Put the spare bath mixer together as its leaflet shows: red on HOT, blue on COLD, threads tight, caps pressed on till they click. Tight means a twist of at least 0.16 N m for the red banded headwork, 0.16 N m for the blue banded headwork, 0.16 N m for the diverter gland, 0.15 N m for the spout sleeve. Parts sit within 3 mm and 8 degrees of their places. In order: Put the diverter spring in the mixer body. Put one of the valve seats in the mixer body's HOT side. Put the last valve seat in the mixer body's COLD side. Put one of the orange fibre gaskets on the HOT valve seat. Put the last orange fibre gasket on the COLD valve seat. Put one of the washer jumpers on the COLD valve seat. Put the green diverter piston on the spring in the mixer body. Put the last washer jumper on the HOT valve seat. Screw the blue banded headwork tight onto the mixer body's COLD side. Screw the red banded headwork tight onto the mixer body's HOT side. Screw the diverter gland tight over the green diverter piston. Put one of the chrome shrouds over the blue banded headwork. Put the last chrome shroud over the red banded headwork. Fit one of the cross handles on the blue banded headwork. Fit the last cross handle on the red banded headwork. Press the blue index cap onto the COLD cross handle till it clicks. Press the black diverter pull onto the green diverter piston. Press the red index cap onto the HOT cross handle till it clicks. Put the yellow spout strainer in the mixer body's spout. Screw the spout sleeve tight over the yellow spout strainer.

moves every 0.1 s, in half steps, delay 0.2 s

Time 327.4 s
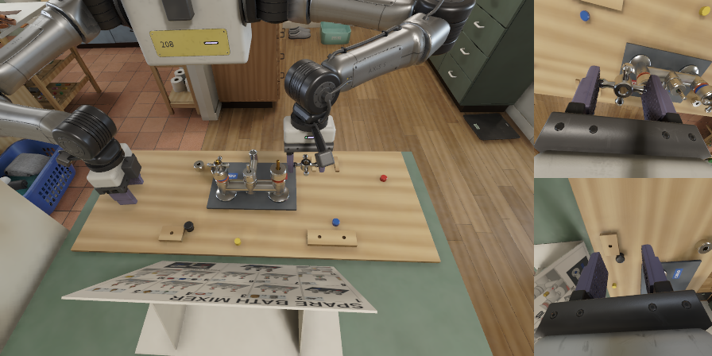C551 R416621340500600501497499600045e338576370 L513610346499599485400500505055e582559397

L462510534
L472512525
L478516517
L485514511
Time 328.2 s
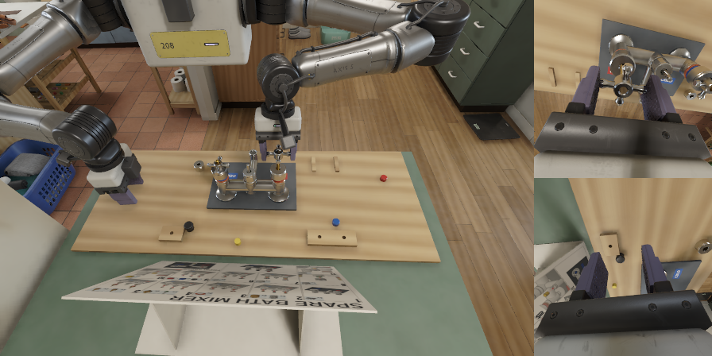C551 R416621340500600501497499600045e338576370 L500614357498598482400499505055e577562391

hold
L500504500
L500508500
L500508500
L501506498
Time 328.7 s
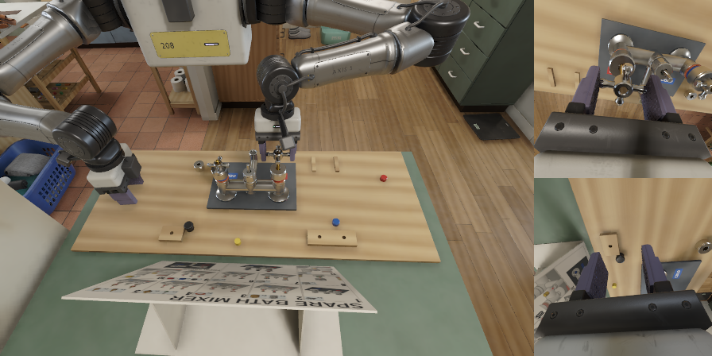C551 R416621340500600501497499600045e338576370 L500615358498598482400499505055e577562391

L501506498
L500506500
L500506500
L500506500
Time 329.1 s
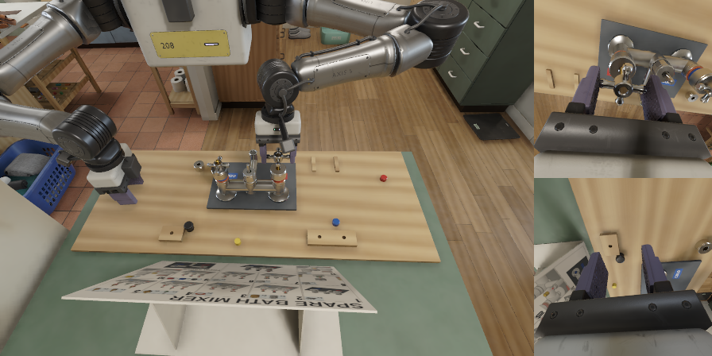C551 R416621340500600501497499600045e338576370 L500616357498598482400499505055e577563391

L500508500
L500508500
hold
hold
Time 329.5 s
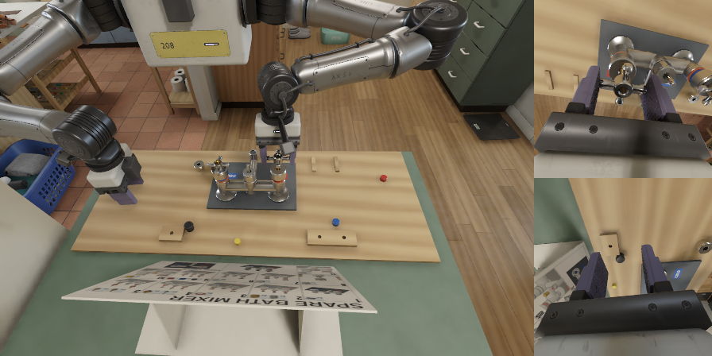C551 R416621340500600501497499600045e338576370 L500618357498598482400499505055e577564391

hold
L500504500
L500510500
L500514500
L500514500
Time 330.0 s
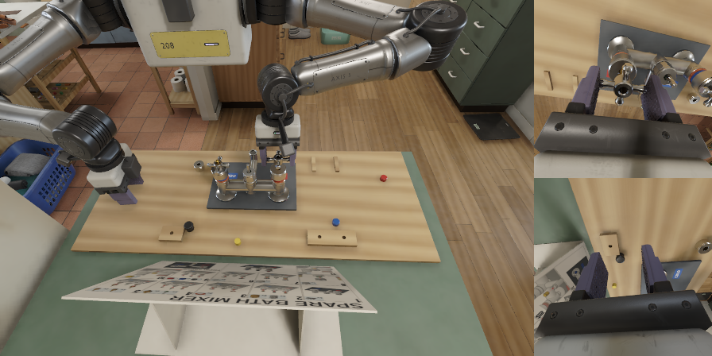C551 R416621340500600501497499600045e338576370 L500619357498598482400499505055e577564391

L500514500
L500514500
L500512500
L500510500e499498497
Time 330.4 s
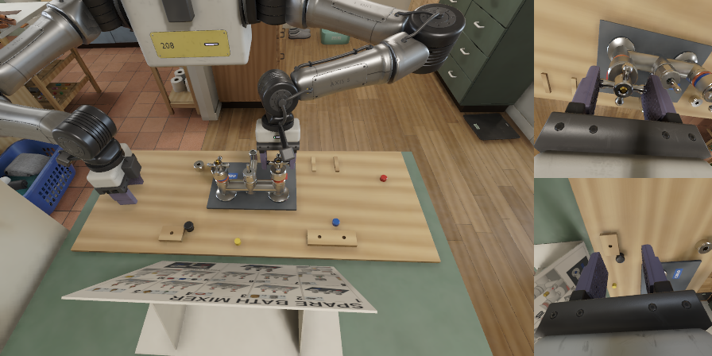C551 R416621340500600501497499600045e338576370 L500622357498598482400499505055e577566390

L500506500
L500504500
hold
hold
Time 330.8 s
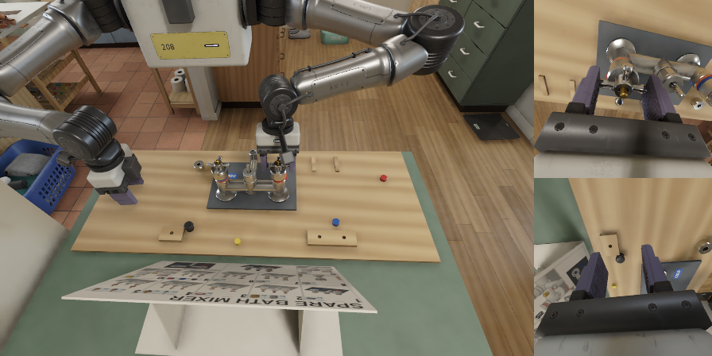C551 R416621340500600501497499600045e338576370 L500624357498598482400499505055e577566390

L500504500500500500515
L500504500500500500509
hold
hold
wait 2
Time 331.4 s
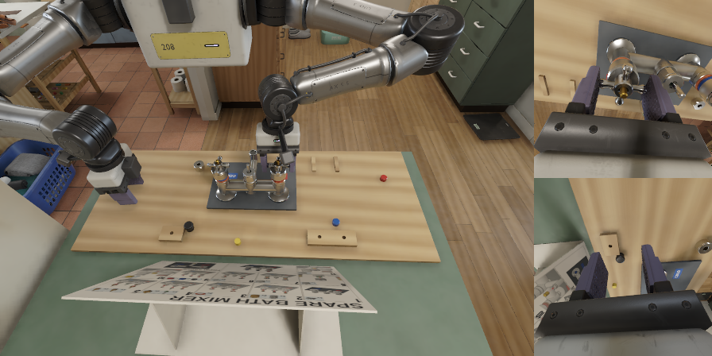C551 R416621340500600501497499600045e338576370 L500624357499598482400499505058e577566390

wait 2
L500498500
L500492500
L500482500
L501472498
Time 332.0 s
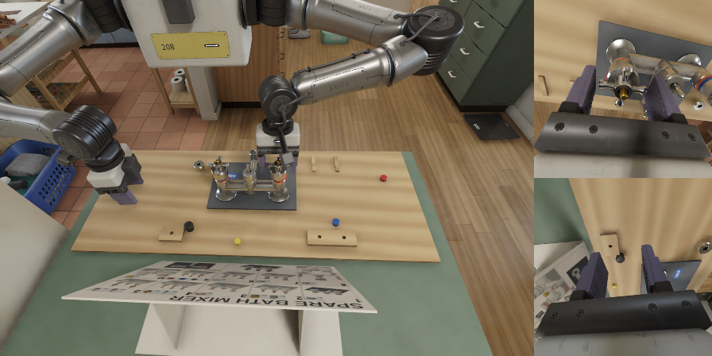C551 R416621340500600501497499600045e338576370 L500625357499598482400499505064e576566390

L503464497
L518460492
L534460486
L551472476504500500500
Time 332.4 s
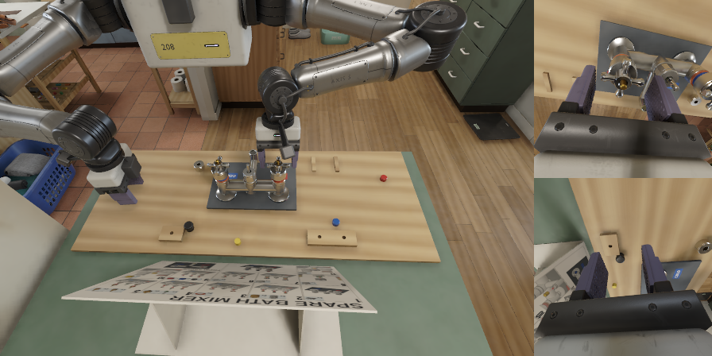C551 R416621340500600501497499600045e338576370 L500619357498598481400499505064e577564391

L561486469507502499500
L564502466509502499500
L562514465512500498500e514496523
L558526464513500499500
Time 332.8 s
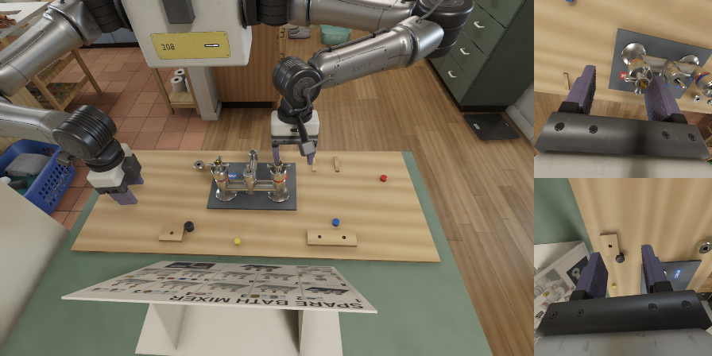C551 R416621340500600501497499600045e338576370 L510613352499599484400499506064e582561398

L555534462512502498500
L551544465509502499500
L547550470509500499500
L541558474
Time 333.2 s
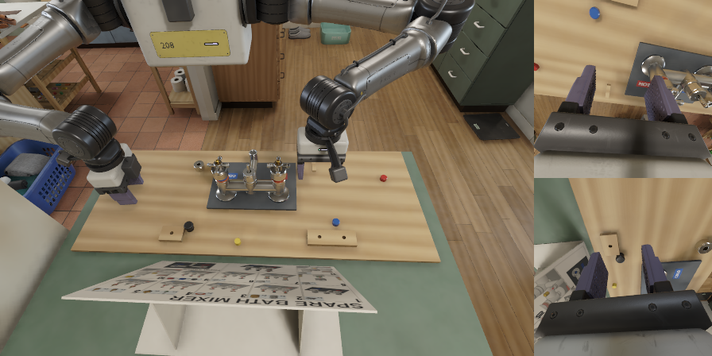C551 R416621340500600501497499600045e338576370 L523618344499600493400499507064e584562401

L534562475503500499500
L526566478
L521568481
L515562485e492514488
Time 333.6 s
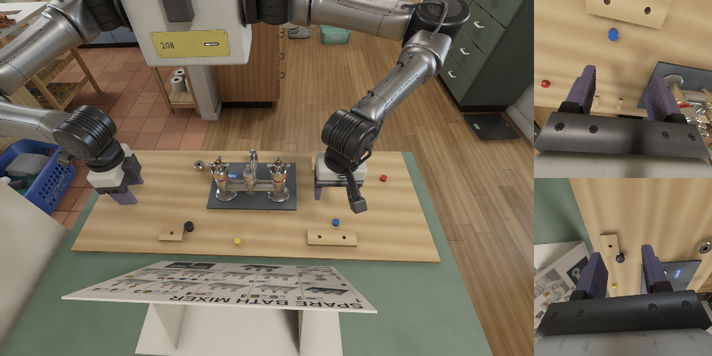C551 R416621340500600501497499600045e338576370 L532630338499600498400499507064e583565400

L510554491
L507542494
L503534497
L501524498
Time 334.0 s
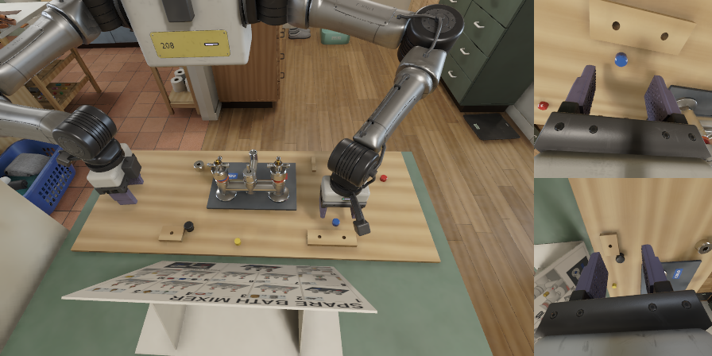C551 R416621340500600501497499600045e338576370 L536644335499600498400499507064e581569398

L500514500
L500508500
hold
hold
